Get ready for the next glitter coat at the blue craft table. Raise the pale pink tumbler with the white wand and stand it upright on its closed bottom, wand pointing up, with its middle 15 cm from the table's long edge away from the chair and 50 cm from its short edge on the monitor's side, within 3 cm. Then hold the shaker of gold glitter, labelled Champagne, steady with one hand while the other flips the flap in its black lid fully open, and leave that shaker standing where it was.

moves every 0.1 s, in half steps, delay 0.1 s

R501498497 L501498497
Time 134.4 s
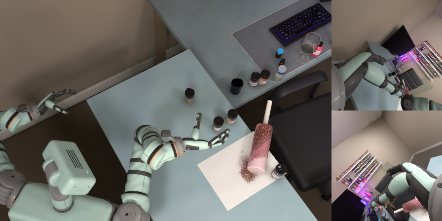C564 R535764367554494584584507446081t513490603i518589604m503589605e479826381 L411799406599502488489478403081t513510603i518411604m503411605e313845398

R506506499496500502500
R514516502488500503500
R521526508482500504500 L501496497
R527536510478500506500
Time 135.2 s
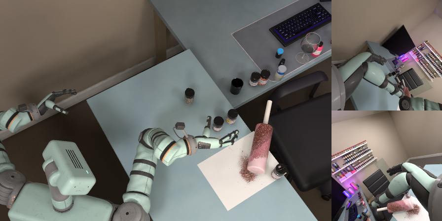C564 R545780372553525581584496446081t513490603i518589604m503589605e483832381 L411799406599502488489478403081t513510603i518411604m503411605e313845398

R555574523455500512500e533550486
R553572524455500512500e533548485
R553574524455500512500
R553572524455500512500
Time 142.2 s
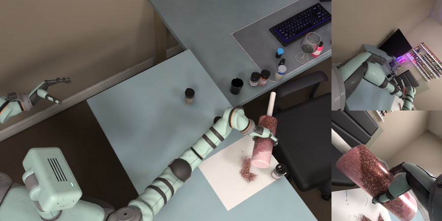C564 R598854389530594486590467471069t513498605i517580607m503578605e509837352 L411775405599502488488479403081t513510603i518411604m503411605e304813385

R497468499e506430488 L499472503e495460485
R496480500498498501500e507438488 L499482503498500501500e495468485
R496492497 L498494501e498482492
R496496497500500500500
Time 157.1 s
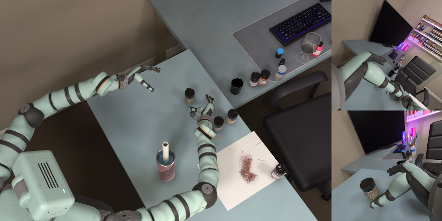C564 R534866439451553569582500557081t513490603i518589604m504589606e530822325 L487808434592530475478487403081t513510603i518411604m503411605e374806395

R496494497e505498506 L496508497e502510504
Re511502504 L497514499e502514508
Re512508501 L497518499e501518511
R497492499e512510501 L497518499e501520511
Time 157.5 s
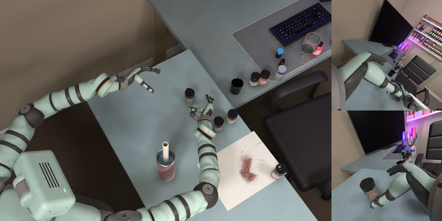C564 R534866439452553569582500557081t513490603i518589604m504589606e531823325 L487810434592530475478487403081t513510603i518411604m503411605e373808396

Re513510500 L496522497e499526512
R496492497e513512500 L496526495500500500500e500532513
Re516514501 L496530497e501536515
Re516514501 L497532499e500540518
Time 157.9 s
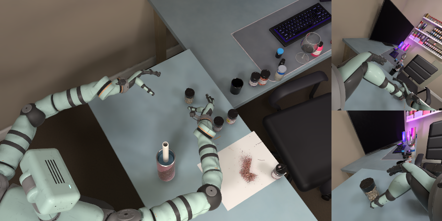C564 R534866439452553570582500557081t513490603i518589604m504589606e534825323 L487817434592530475478487403081t513510603i518411604m503411605e372814399

Re516516501 L497536499e500544520
R497492499e516514501 L496536497e500546520
R496492497e516514501 L496538497e500548520
Re514516502 L496538497e500548520
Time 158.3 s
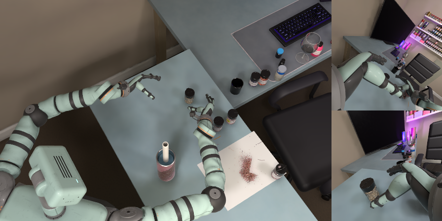C564 R534866439452553569582500557081t513490603i518589604m504589606e538829323 L487826435592530475478487403081t513510603i518411604m503411605e371824404

Re512516503 L496538497498500501500e500548520
Re511516504 L498538496e500550520
Re511518504 L498540496e501550522
Re511520504 L496536497e499550522
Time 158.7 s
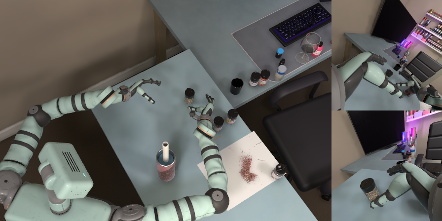C564 R534866439452553570582500557081t513490603i518589604m504589606e542833322 L487837435592531475478486403081t513510603i518411604m503411605e371838410

R496496497e509520505 L496534497e501550522
Re506520504 L498532496e503548521
Re506522504 L498530496e501546522
R497496499e505524506 L496526497e502546523
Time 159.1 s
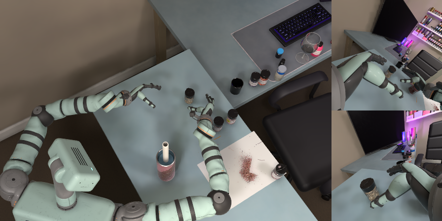C564 R534866439452553570582500557081t513490603i518589604m504589606e544836321 L487845435592531475478486403081t513510603i518411604m503411605e370846413

R497498499e505524506 L496522497e503542521
Re503522505 L496518497e503532516
R498496496e503518505 L497512495502500499500e503526512
R496498497e502516508 L497510495e502522510
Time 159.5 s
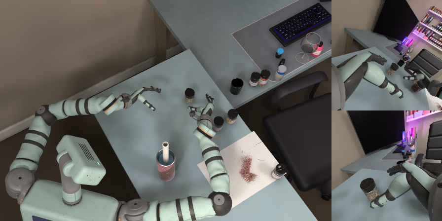C564 R534866439452553569582500557081t513490603i518589604m504589606e545840321 L487851435592531475478486403081t513510603i518411604m503411605e370854418

R497500499e502516508 L498508496e503516505
Le502512504
L496498497
hold
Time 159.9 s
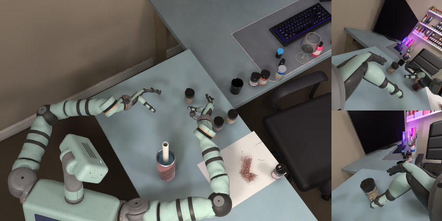C564 R534866439451553570582500557081t513490603i518589604m504589606e545841321 L487852434592531475478487403081t513510603i518411604m503411605e371857420

hold
hold
hold
hold
